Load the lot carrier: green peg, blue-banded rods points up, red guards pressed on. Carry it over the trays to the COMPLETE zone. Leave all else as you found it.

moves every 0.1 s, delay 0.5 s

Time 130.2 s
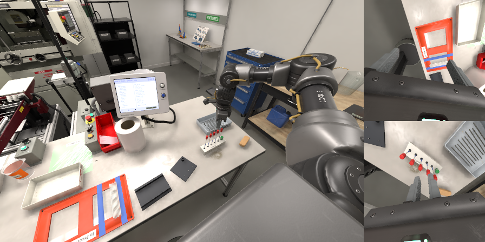C544 R552636382500600501517499598018e599547351 L368600256500600502498498600110e357516199

hold
hold
hold
hold
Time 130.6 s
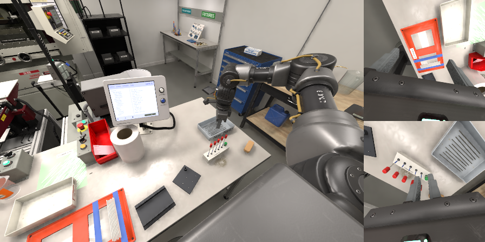C545 R553637379501600499517501598018e603547344 L369601254501600499498501600110e361515191

hold
hold
hold
L501499498500500500500
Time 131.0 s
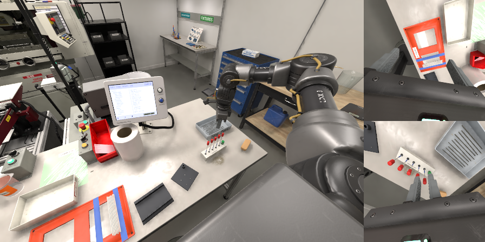C544 R551636382500600501517499598018e598547352 L368600256500600502498498600110e357516199

R499501502500501500500
R500503503499507498500
R504502501499514496500e493496503
R509502498498523494500e488493505
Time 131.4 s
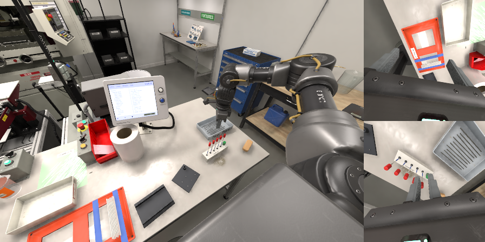C544 R552636381500600500517500598018e600547349 L368600256501600501498499600110e359515196

R511501497497529493500e486494506
R511502498496533492500e484495507
R511503499495533492500e483495507
R510504500493533492500e483497507
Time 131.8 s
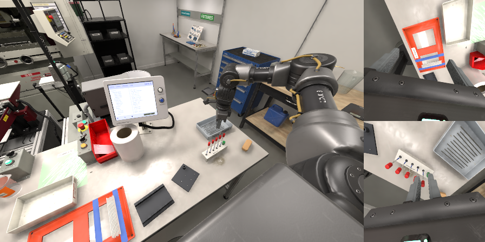C544 R552636381501600500520500598018e600547349 L368600256501600500498500600110e358515196

R510504499493533493500e486502506
R509504497492533494500e485501506
R509503496492533495500e490501504
R508503497492533496500
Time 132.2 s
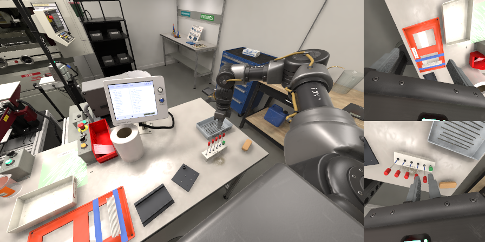C544 R556637381509599495553500585018e594545352 L368600256501600501498499600110e358515198

R508504497491533497513
R507504498491533498500e496506502
R507504499490533499523e498506502
R506503499491533500500
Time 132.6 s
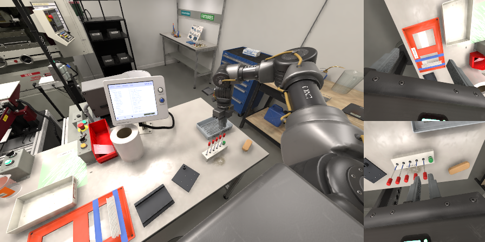C544 R560639380513597481584500554018e589545354 L368600256501600500498500600110e358515197

R506502498491533501511
R506502499491533502500
R505502500491533504510e514510494
R505505501491534505500e520511492
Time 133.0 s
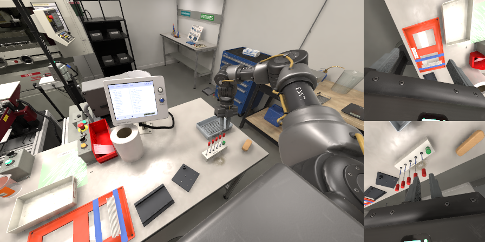C544 R563640379505594465599500513029e587547355 L368600256501600501498499600110e358515197

R504508501491533506506
R504512501491530506500
R503516502493526507500
R501525502493522508500
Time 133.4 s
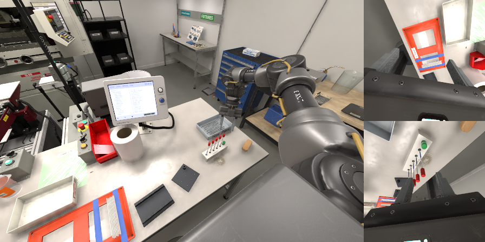C544 R565641378486589456595500470052e588551355 L368600256501600501498499600110e358515197

R502535501493517509500 L500500500
R501542500494510509500
R499544501495504508500
R498538500497501506500
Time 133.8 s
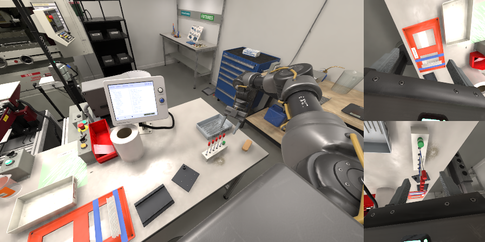C544 R566644379464583456577500436068e596557352 L368600256501600501498499600110e358515197

R498528499498500504500
R499515499499500503500
hold
hold
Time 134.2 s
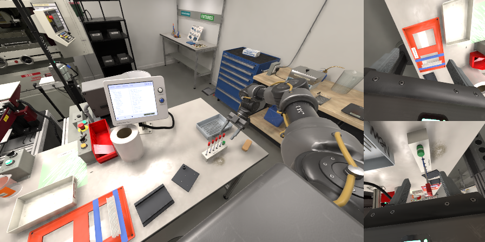C544 R567656379443572461556499417068e597569350 L368600256501600501498499600110e358515197

R500500500
hold
hold
R494509495
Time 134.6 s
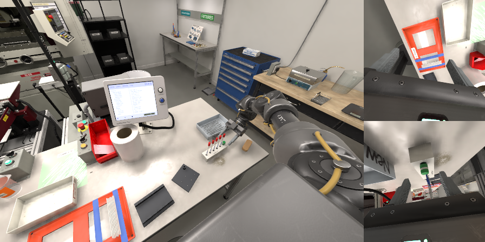C544 R566667379438567458556500417068e589581351 L368600256501600501498499600110e358515197

R488518490
R484525487
R483524488
R483521488
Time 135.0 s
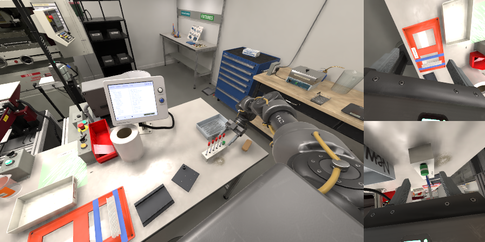C544 R566668379438567458556500417068e588582351 L368600256501600501498499600110e358515197

R485517490
R490512492
R494507495
hold
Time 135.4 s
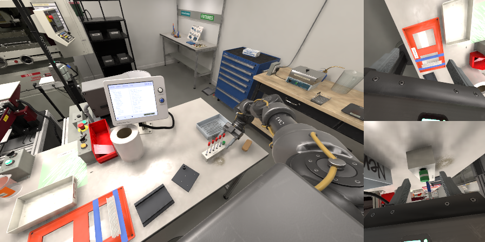C544 R563672377438567458556500417068e588585350 L368600256501600501498499600110e358515197

hold
R500500500
R500500500500500499460
R500500499500500499460
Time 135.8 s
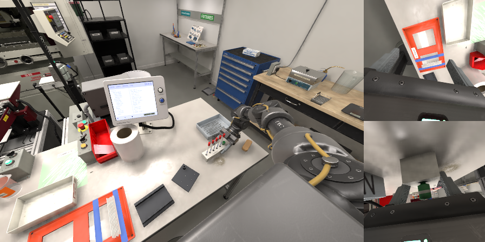C544 R557680372438567458556500417068e588590348 L368600256501600501498499600110e358515197

R500500500500500500460
R500500500500500500460
R500500500500500500490
R500500500500500500490
R500500500500500500490
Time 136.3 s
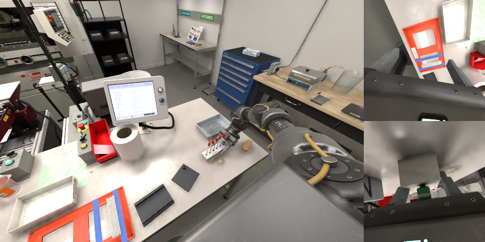C544 R556681372438567458556500417068e588590348 L368600256501600501498499600110e358515197

hold
hold
hold
hold
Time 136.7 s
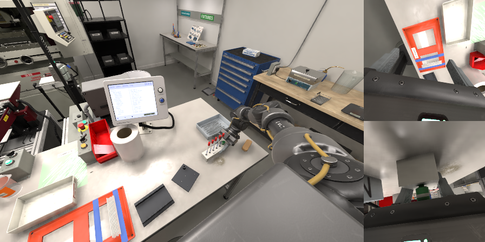C544 R556681372438567458556500417050e588590348 L368600256501600501498499600110e358515197

R500494500
R500488500
R500476500
R499465498
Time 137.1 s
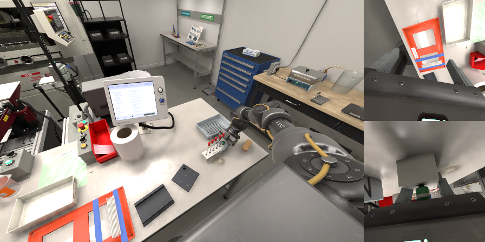C544 R556681372438567458556500417050e589590348 L368600256501600501498499600110e358515197

R498457497500501502500
R494456493499503502500
R485462486499507502500
R476469478499510501500
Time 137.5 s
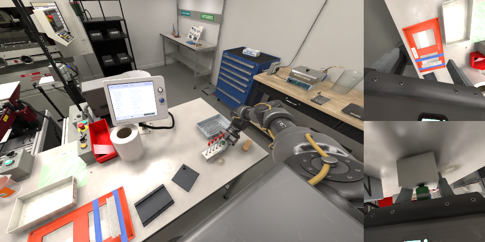C544 R556680371439568459556499417050e590588348 L368600256501600500498500600110e358515196

R470476471500514501500
R467480467500516502500
R464484464499517502500
R460485464499518503500
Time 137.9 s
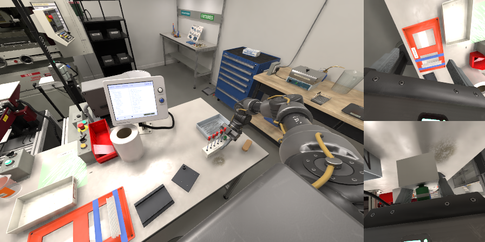C544 R556667371439568460554500416050e601579345 L368600256501600500498500600110e358515197

R459486465499518503500
R460487466499518503500
R463488467499517502500
R467490468500515502500
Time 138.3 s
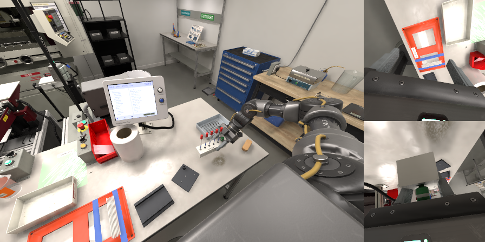C544 R545658361433569472539500408050e619575333 L368600256501600500498500600110e358515197

R474492473500512502500e498506500
R481494480499508502500e497505502
R490495490499504502500e496503502
Re498500501
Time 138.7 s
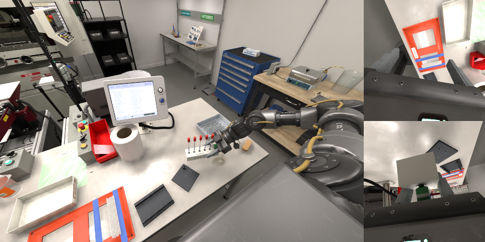C544 R531654349428568489516500401050e626573327 L368600256501600500498500600110e358515197

hold
R500498499
hold
R500497499500500502500 B498500504
